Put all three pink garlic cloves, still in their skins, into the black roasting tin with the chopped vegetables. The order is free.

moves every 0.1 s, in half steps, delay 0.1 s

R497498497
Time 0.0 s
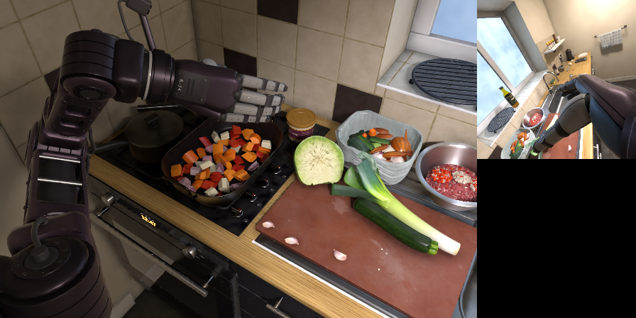C543 R505572368555545570578500438081t513490603i518589604m503589605r489590602l476588586e425605373

Rm500499500
Ri498500500m500484499r500491501l500498501
Ri496500500m500463488r500464495l502480506
Ri496500500m501452468r502446473l505455497
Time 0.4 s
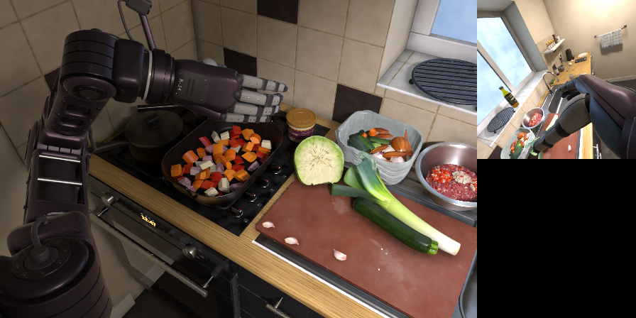C543 R505572368555545570578500438081t513490603i517589604m503581605r489585603l476586587e425605373

Ri497500500m502463463r502455456l506448474
Rm502482472l504465460
hold
Rm500498494l500499486
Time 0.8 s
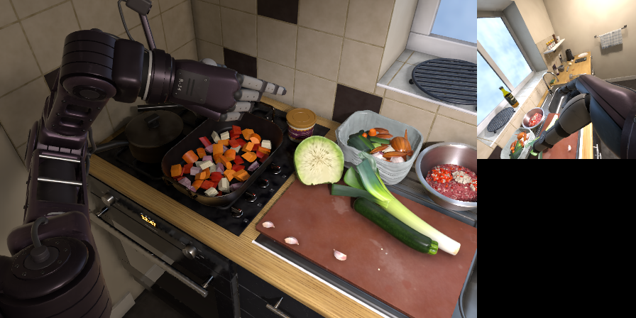C543 R505572368555545570578500438061t513490603i513589604m505537568r491533561l482532559e425605373

R496500499t500501500i500499500m500500495r500500495l500501495
R499510508498500495500t500508501i499491500
R505524521495502485500t500512496i500488495e519570490
R513546539491502473500t500515490i500485488e542632475
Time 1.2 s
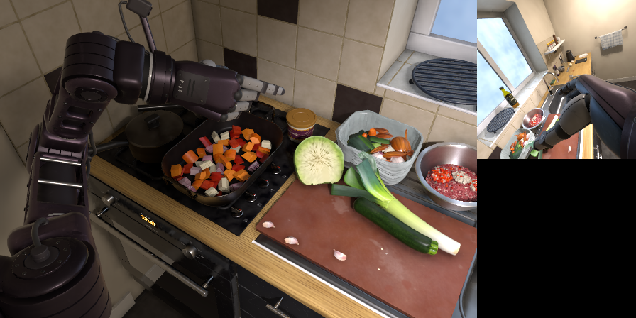C543 R506573369556545570578498438053t513494604i513583605m505536562r491533556l482533550e425606373

R520568555485502460500t500513487i500488487e577686444
R525584565484498451500t500510490i500490492e607710404
R527592564484492447500t501511494i501490497e610692368
R526594557485484443500t500502500i501498499e593658345
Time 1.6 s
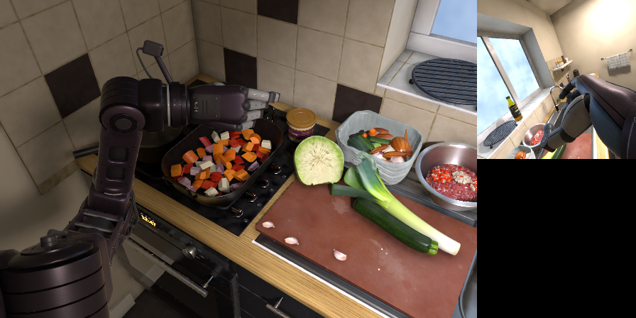C543 R510584378567536565574475438031t513509593i513568592m505536562r491533555l482533550e438639362

R523596547486478441500t500510497i501491497m500500498r500501498l501500498e599624328
R517594539487470444500t500501499i500497499m500500501r500501500l501500500e629588313
R518594531486466448500t500508497i501491498m500500499r500501499l500500499e634550316
R517592522484462451500t501500501i500501502m500500501r500500501l500500501e603520336
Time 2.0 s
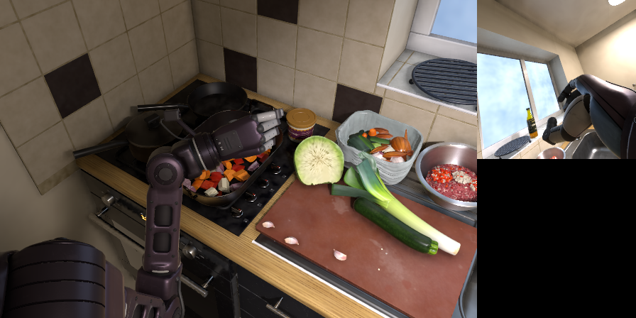C543 R515602389568516572565441451018t513517590i514560590m505536561r491534554l482533549e460665330

R515590516482460452500t500502500i500497500e570504360
R512584513482458452500t500498501i499504502e561488380
R511580511481458454500t500499500e571472398
R512582509475456458500
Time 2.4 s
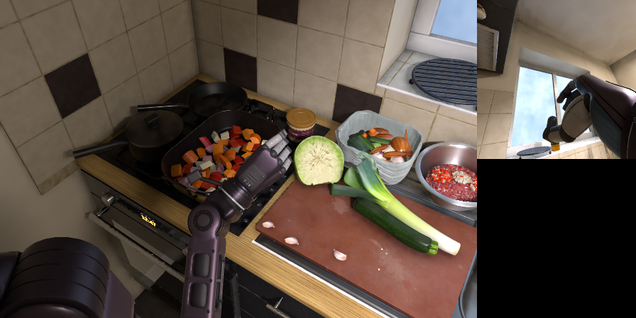C543 R518622393548504588548415478016t514518590i514559591m505536562r492534555l482533550e476667301

R512584507469456463500
R511576506464460465500
R504568506462466464500
R499558508458470465500
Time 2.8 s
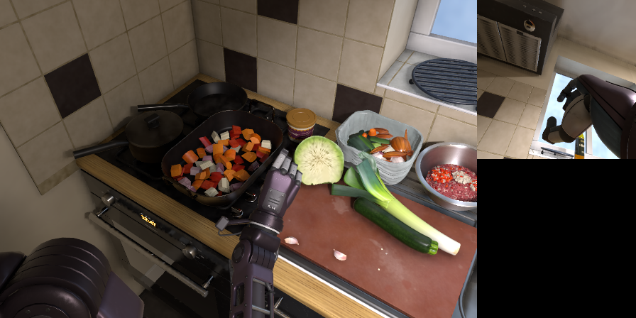C543 R520638395524515596526404508018t514518590i514561592m505536562r492534555l482533550e496655286

R495552509453476465500
R496546509449484470500
R497540507448492474500
R493530508451496477500
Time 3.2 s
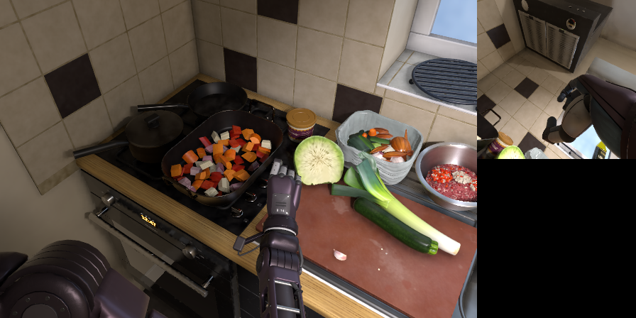C543 R520649396516541590501409541018t514518590i514561592m505536562r492534555l482533550e509642282

R487524506452496480500e398600527
R483524504453498484500
R484528503448502485500
R484528503443506481500
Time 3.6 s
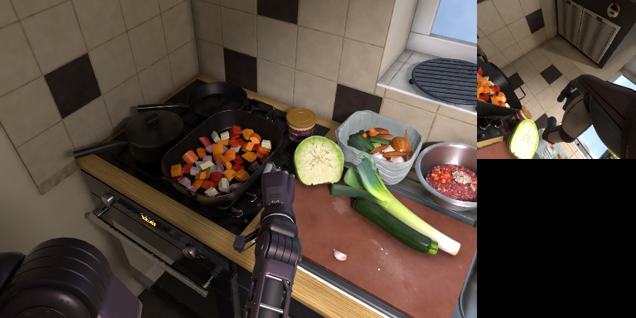C543 R518655397522565573489428568018t514518590i514561592m505536562r492534555l482533550e494656286

R481528504438510478500
R480526503436514476500
R477524504437514474500
R477522504440514471500
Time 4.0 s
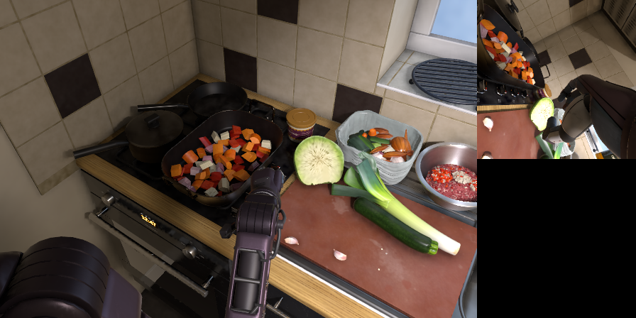C543 R515662396537584539486463592018t514518590i514561592m505536562r492534555l482533550e491660297

R481518504449514472500
R486512503460512476500e541470550
R491508501473510486500e570448524
Re557456507
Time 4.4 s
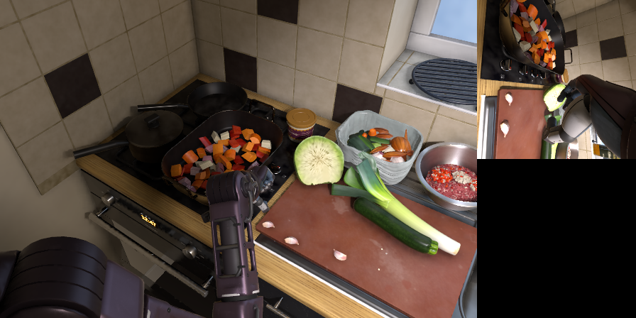C543 R513665396554584508492496600018t514518590i514561592m505536562r492534555l482533550e496657309

R497502497496502499500
hold
hold
hold
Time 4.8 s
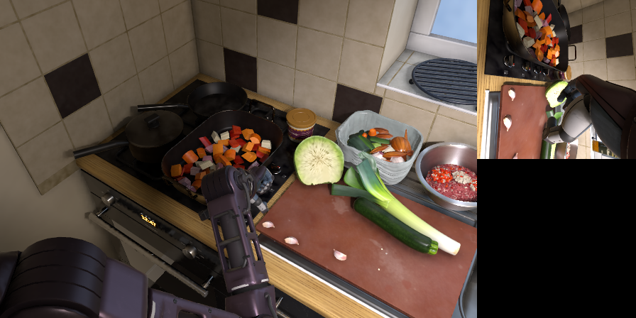C543 R513665396555583504494500600018t514518590i514561592m505536562r492534555l482533550e503652310

hold
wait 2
R496498500
hold
hold
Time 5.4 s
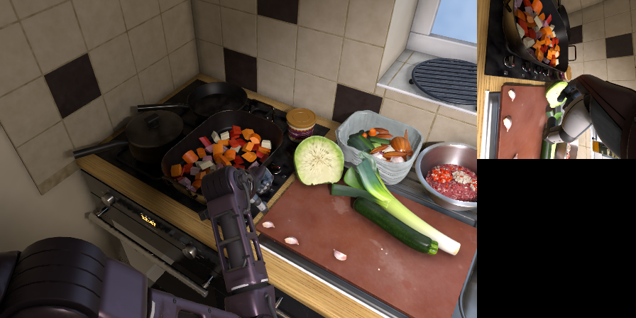C543 R513665396555583504493500600018t514518590i514561592m505536562r492534555l482533550e502652310

hold
R500518506
R501540513
R502570522
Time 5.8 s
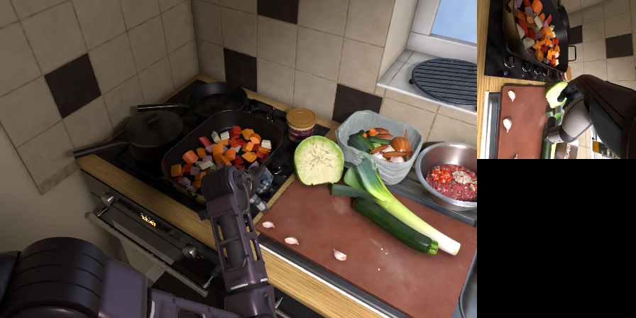C543 R512666397555583504493500600018t514518590i514561592m505536562r492534555l482533550e502652310

R502590529
R501602530500498500500
R501600530
R501582526
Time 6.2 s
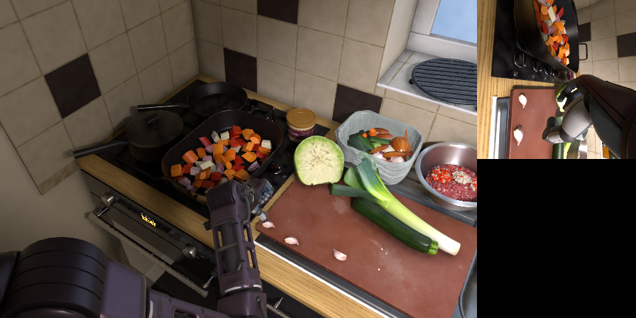C543 R513682402555584504493500600018t514518590i514561592m505536562r492534555l482533550e497656311

R499560519
R498532510
hold
hold
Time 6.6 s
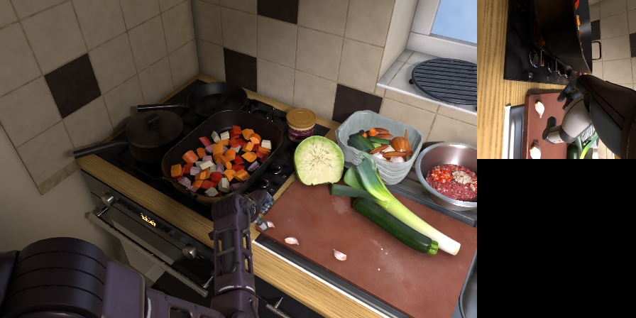C543 R514695406555584504493500600018t514518590i514561592m505536562r492534555l482533550e493658314

hold
hold
R507512505i500499499
R514528509t500504499i501496498
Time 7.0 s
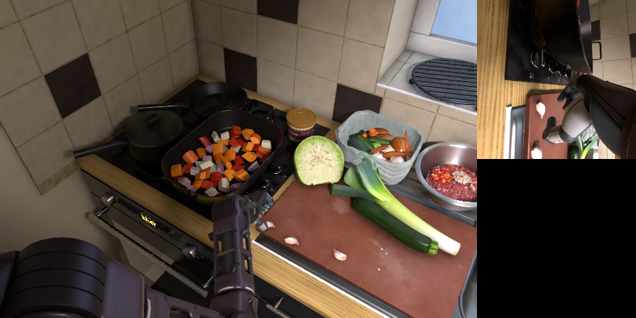C543 R514696406555584504493500600018t514518590i514561592m505536562r492534555l482533550e493658314

R515536512t500501500i500499500
R510538508t500505499i500496499m500500499r500500499l500500499
R505532504t500499501i500501501m500500501r500500501l500499500
R502524501t500500501r500500501
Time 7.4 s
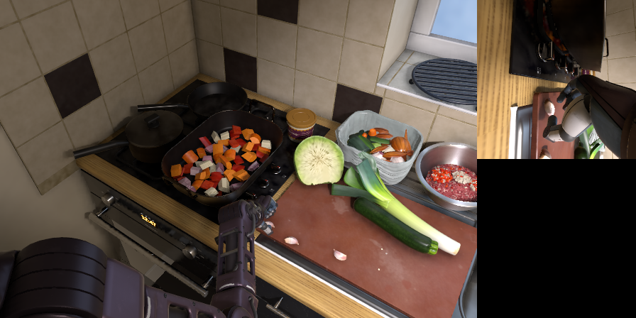C543 R517702408555584504493500600015t514520590i514559591m505536562r492534555l482533550e492658317

R500514500m500500501r500500501l500500501
R498506499t500499500
R498506499498500499500
hold
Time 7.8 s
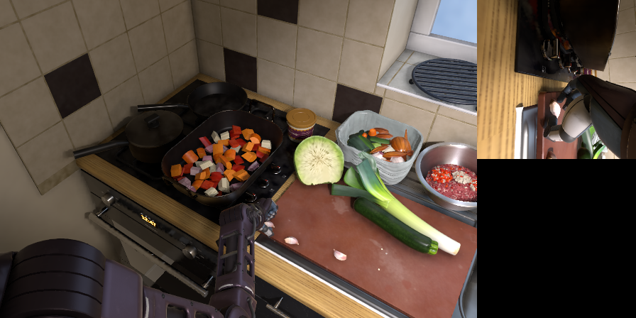C543 R517705408555583505493499600015t513520590i514559591m505536563r492534556l482533550e491658317

hold
R498502499t501504500i500496501
R498500499
hold
Rt501503500i501495500
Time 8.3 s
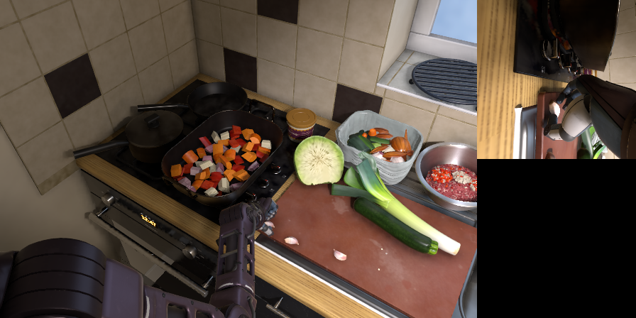C543 R517705408555583504493500600011t514523590i514556591m505536563r492534556l482533550e491658318

hold
Rt500498500i501495500
Rt499496500i500496500
Ri500496500
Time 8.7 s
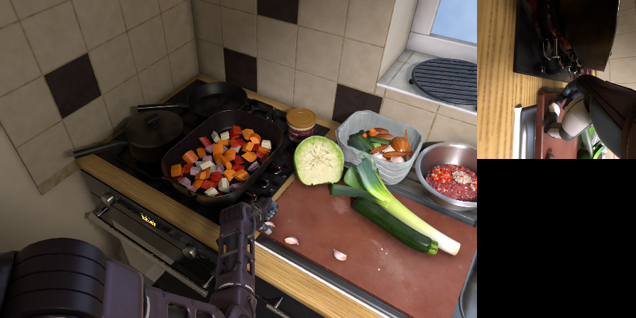C543 R517705408555583504493500600007t515525590i515552591m505536563r492534556l482533550e491658318

Ri500496501
Ri500496501
Ri500496501
Ri500495500
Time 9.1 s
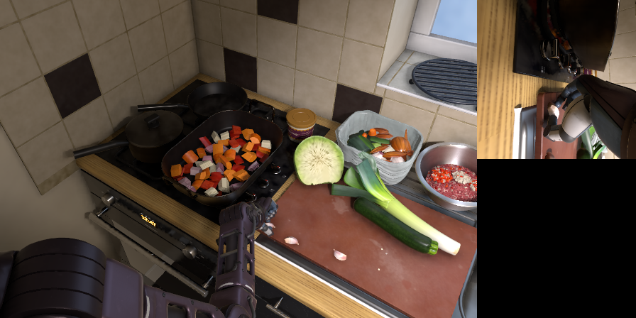C543 R517705408555583504493500600009t514521590i515548592m505536563r492534556l482533550e491658318

hold
Rt500502500i500499499m500500499r500500499l501500499
Rm500500498r500500498l501500498
hold
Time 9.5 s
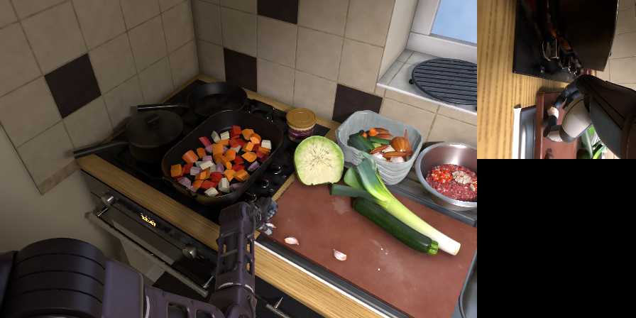C543 R517705408555583504493500600008t514521591i516546592m505536562r492534556l482533550e491658318

Rt501501499m500500498r500500498
R498496499
R498484499
R496466500
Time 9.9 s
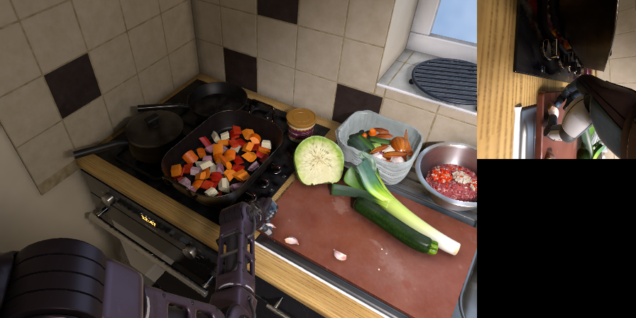C543 R517705408555583504493500600008t514521590i515547592m505536560r492534554l482533548e491658317

R492446503
R488440510
R484446513
R485464511
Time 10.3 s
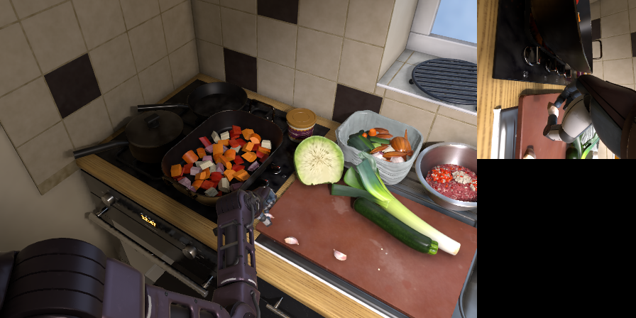C543 R516696409555583504493500600008t514521590i515547592m505536560r492534554l482533548e493657318

Rm500500499l500500499
R497494503
hold
hold
R492478503500492500500
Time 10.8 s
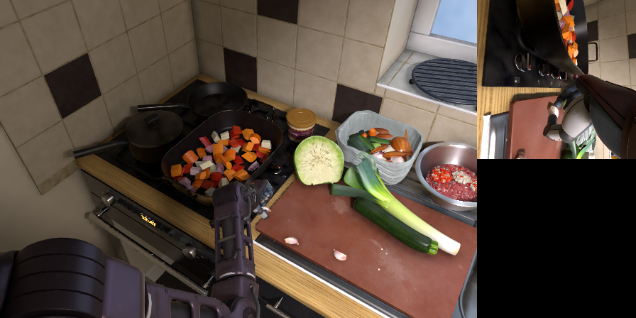C543 R514691411555583504493500600008t514521590i515547592m505536559r492534553l482533548e494656319

R485454511501484498500
R472436524501474498500
R456430537501464498500
R441442553501460498500
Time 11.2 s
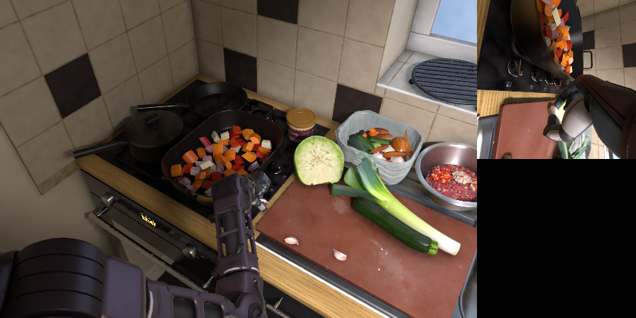C543 R512684413555583509483500599008t514521590i515547592m505536559r492534553l482533548e497654321

R433462564501458498500
R427486569501458498500
R424504570501458498500
R428528565503460499500
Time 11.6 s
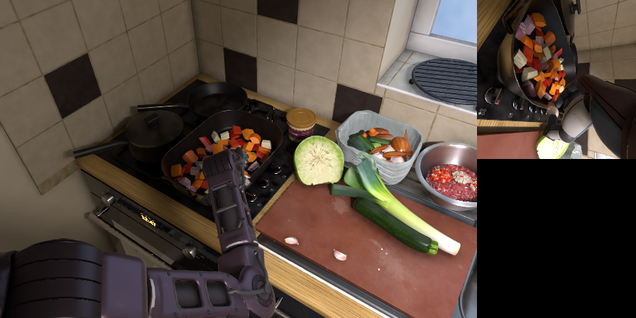C543 R500676426552582525456501590008t514521590i515547592m505536559r492534553l482533548e498649330

R437548559502460501500
R451558545502470501500
R467556530502480501500
R477548517
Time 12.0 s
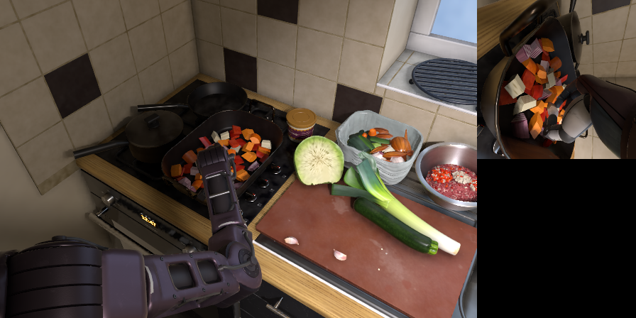C543 R487683438545581537435501576008t514521590i515547592m505536559r492534553l482533548e493647340

R486534508
R490520503
hold
hold
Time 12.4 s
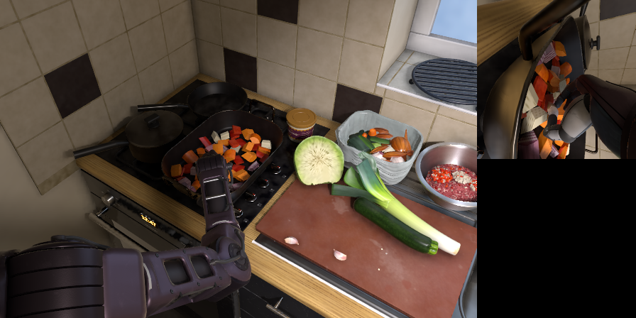C543 R484691441543581540432500573008t514521590i515547592m505536559r492534553l482533548e489648342

R499498497
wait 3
R500498496
hold
hold
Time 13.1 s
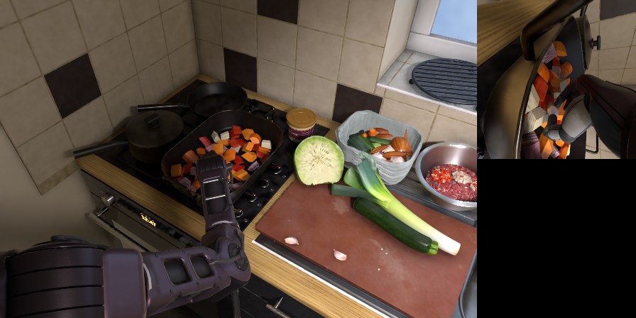C543 R484691441543581540432500573008t514521590i515547592m505536559r492534553l482533548e489648342

hold
R496496499t499501500
R496494499t499500500i500499500
Rt500499500i500501500
Rt500496500i499503500
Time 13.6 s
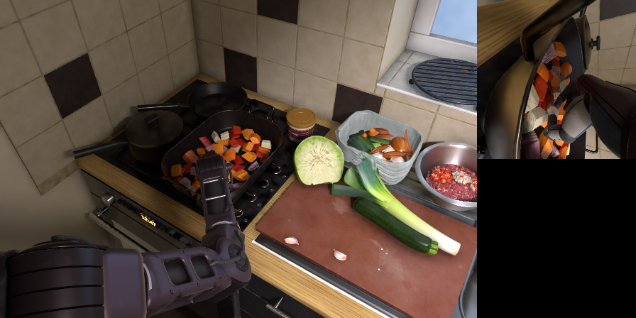C543 R484691441543581540432500573008t514522590i515547592m505536559r492534553l482533548e490648342

Rt500494501i499506500
Rt499493500i498513500m500500502r500500501l500500501
Rt500498500r500500502
Rt500502500m500500503
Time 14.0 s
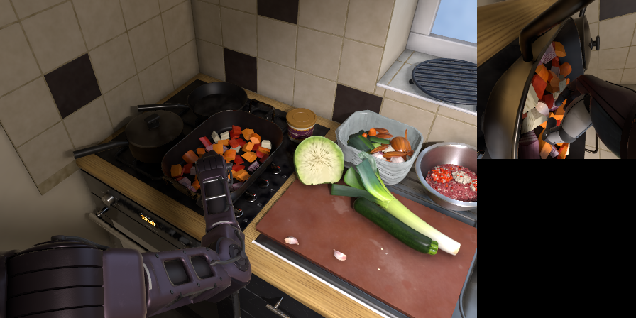C543 R484691441543581540432500573016t514516591i515553592m505536559r492534553l482533548e490648342

R499490497l500500501
R500472496l500500501
R509454486500504500500
R524440471500514500500
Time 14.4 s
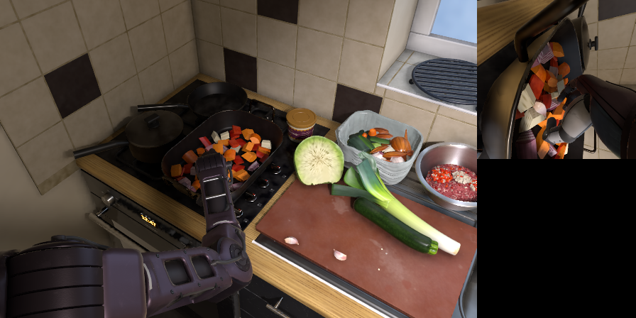C543 R484688441543581540432500573018t514517591i514561592m505536562r492534555l482533549e491648341

R539442453500526500500
R551456438499534502500
R558476432497536501500
R560488431497538501500
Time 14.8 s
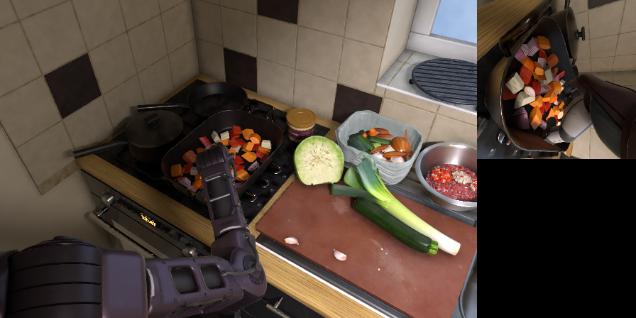C543 R492678432548582533444499583018t514518591i514561592m505536562r492534555l482533549e497648335

R562498432500538500500
R562506432500538500500e508518445
R560514431499538502500
R560522431497538501500
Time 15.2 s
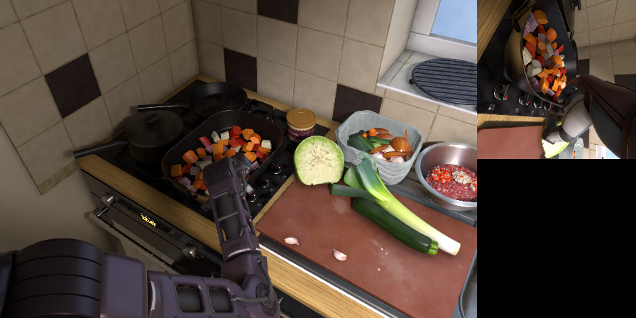C543 R504677419553582520466499594018t514518591i514561592m505536562r492534555l482533549e500650323

R560530433497538501500
R558540437499540502500
R553546439500538500500
R550552442500538500500
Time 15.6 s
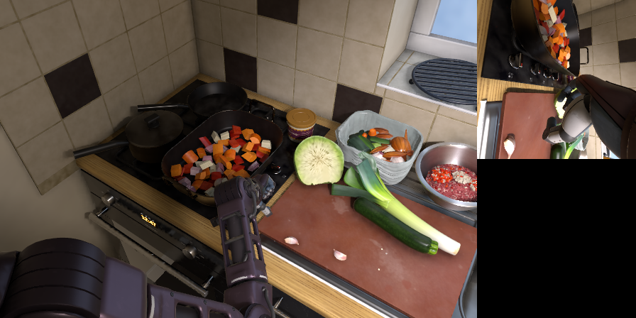C543 R517683405555583505491499600018t514518591i514561592m505536562r492534555l482533549e500654314

R545552449498532499500
R535544460498524499500
R523532474500514500500
R509516488
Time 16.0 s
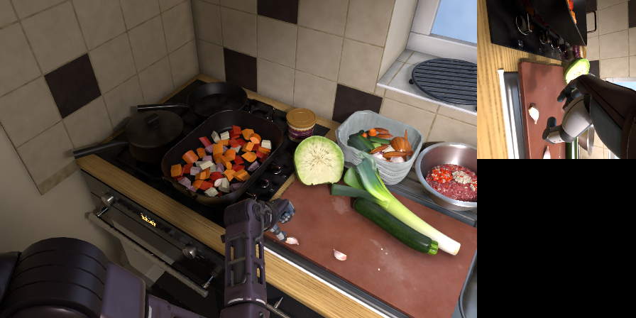C543 R526693394554584493513500599018t514518591i514561592m505536562r492534555l482533549e496657308

hold
hold
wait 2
R497498501
R497498503
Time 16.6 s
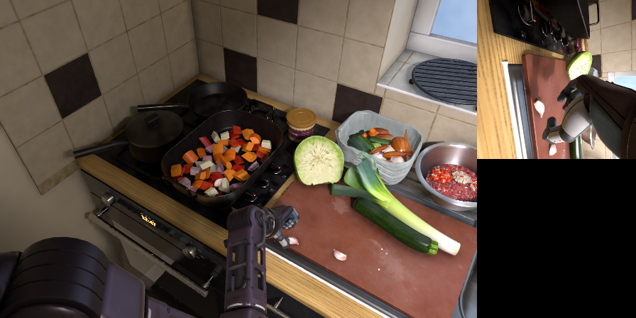C543 R527695393554584492516500599018t514518591i514561592m505536562r492534555l482533549e495658307

hold
hold
hold
R507514503t500501499i500498499
R515530506t501504499i501495499m500500499r500500499
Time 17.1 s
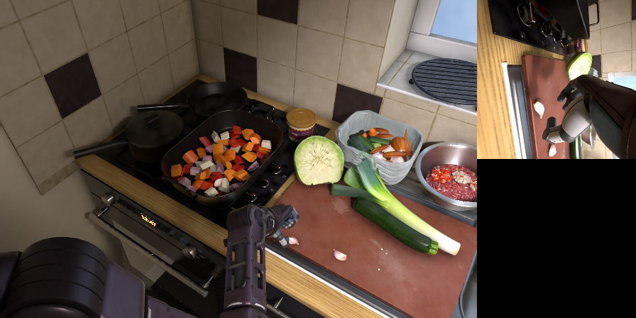C543 R527695393554584492516500599018t514518591i514561592m505536562r492534555l482533549e495658307

R518542509t500502499i500498499m499500500r500500501
R514542508t501505499i501495499m500500498r500500499l501500499
R507536505t500499501i500502501m500500501r500500501l501500501
R502526501t500499501
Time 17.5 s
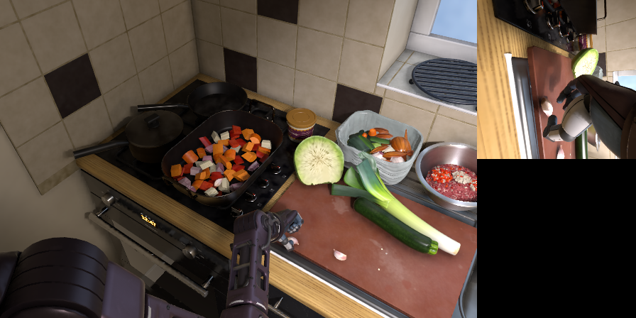C543 R530701394554584492516500599014t514520590i514558591m505536562r492534555l482533549e494658309

R500514500l500500501
R498506499
hold
Rt500498501
